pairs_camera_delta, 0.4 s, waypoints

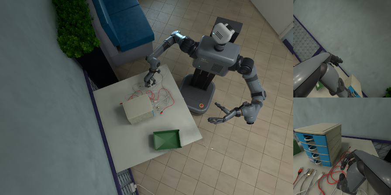R 40 -103 1602, 30 75 59, -93 36 1, 3, tips 18 31 106, 25 58 107, 6 44 74, -13 40 66. L 446 95 1174, -86 -35 37, 45 -86 25, 96, tips 17 13 122, 29 -106 124, 6 -107 125, -18 -107 121. Camera 1585, -8 -33 -94

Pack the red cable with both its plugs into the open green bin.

R: position x=+8 y=+24 z=+28 rotation rx=+6.8 ry=-1.7 rz=-4.3 grip=+3 thumb thumb_x=-1 thumb_y=-1 thumb_z=+1 index index_x=+0 index_y=+4 index_z=+2 middle middle_x=+0 middle_y=+0 middle_z=+1 ring ring_x=+0 ring_y=-1 ring_z=+1 | L: position x=+0 y=+0 z=+0
